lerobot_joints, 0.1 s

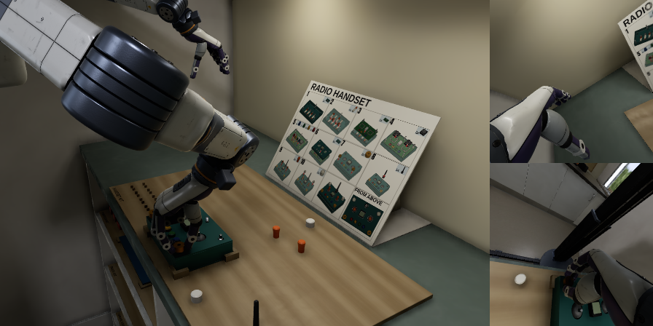R joints 36 69 -72 104 97 -81 -123, 291 -335 68, 0 0 -100, -87 49 0, 14, tips 14 32 124, 24 61 125, 6 61 125, -10 40 61, -21 40 55. L joints 94 37 -107 90 -122 56 -114, 664 167 268, 0 0 -100, -100 1 0, 96, tips 15 12 123, 21 -106 124, 4 -106 125, -13 -106 122, -28 -104 102. Torso joints 886. Base. Camera 21 -934 509, 53 75 -39, 82 -58 0
{"right_j1.pos": 36.0, "right_j2.pos": 68.7, "right_j3.pos": -72.1, "right_j4.pos": 103.7, "right_j5.pos": 96.8, "right_j6.pos": -80.9, "right_j7.pos": -122.7, "right_grip.pos": 14, "right_thumb_x.pos": 13.8, "right_thumb_y.pos": 31.8, "right_thumb_z.pos": 124.2, "right_index_x.pos": 23.7, "right_index_y.pos": 60.7, "right_index_z.pos": 125.4, "right_middle_x.pos": 6.5, "right_middle_y.pos": 60.7, "right_middle_z.pos": 124.6, "right_ring_x.pos": -9.5, "right_ring_y.pos": 40.1, "right_ring_z.pos": 61.1, "right_little_x.pos": -20.7, "right_little_y.pos": 39.9, "right_little_z.pos": 55.2, "left_j1.pos": 93.9, "left_j2.pos": 37.2, "left_j3.pos": -106.5, "left_j4.pos": 90.0, "left_j5.pos": -121.6, "left_j6.pos": 56.0, "left_j7.pos": -113.8, "left_grip.pos": 100, "left_thumb_x.pos": 15.0, "left_thumb_y.pos": 12.1, "left_thumb_z.pos": 123.1, "left_index_x.pos": 21.1, "left_index_y.pos": -105.7, "left_index_z.pos": 124.2, "left_middle_x.pos": 4.0, "left_middle_y.pos": -106.2, "left_middle_z.pos": 125.3, "left_ring_x.pos": -12.6, "left_ring_y.pos": -105.9, "left_ring_z.pos": 121.6, "left_little_x.pos": -28.2, "left_little_y.pos": -104.4, "left_little_z.pos": 102.2, "t1.pos": 886.0, "forward.pos": 0.0, "left.pos": 0.0, "turn_left.pos": 0.0}

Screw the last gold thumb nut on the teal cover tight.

{"right_j1.pos": 30.6, "right_j2.pos": 75.7, "right_j3.pos": -69.9, "right_j4.pos": 104.8, "right_j5.pos": 106.7, "right_j6.pos": -63.8, "right_j7.pos": -109.8, "right_grip.pos": 0, "right_thumb_x.pos": 16.9, "right_thumb_y.pos": 43.7, "right_thumb_z.pos": 120.8, "right_index_x.pos": 22.2, "right_index_y.pos": 53.0, "right_index_z.pos": 122.7, "right_middle_x.pos": 6.3, "right_middle_y.pos": 56.4, "right_middle_z.pos": 122.8, "right_ring_x.pos": -9.6, "right_ring_y.pos": 40.1, "right_ring_z.pos": 58.9, "right_little_x.pos": -20.7, "right_little_y.pos": 39.9, "right_little_z.pos": 53.2, "left_j1.pos": 93.9, "left_j2.pos": 37.2, "left_j3.pos": -106.6, "left_j4.pos": 90.1, "left_j5.pos": -121.6, "left_j6.pos": 56.0, "left_j7.pos": -113.8, "left_grip.pos": 100, "left_thumb_x.pos": 15.0, "left_thumb_y.pos": 12.0, "left_thumb_z.pos": 123.1, "left_index_x.pos": 21.1, "left_index_y.pos": -105.7, "left_index_z.pos": 124.2, "left_middle_x.pos": 4.0, "left_middle_y.pos": -106.2, "left_middle_z.pos": 125.3, "left_ring_x.pos": -12.6, "left_ring_y.pos": -105.9, "left_ring_z.pos": 121.5, "left_little_x.pos": -28.2, "left_little_y.pos": -104.4, "left_little_z.pos": 102.2, "t1.pos": 886.3, "forward.pos": 0.0, "left.pos": 0.1, "turn_left.pos": 0.0}
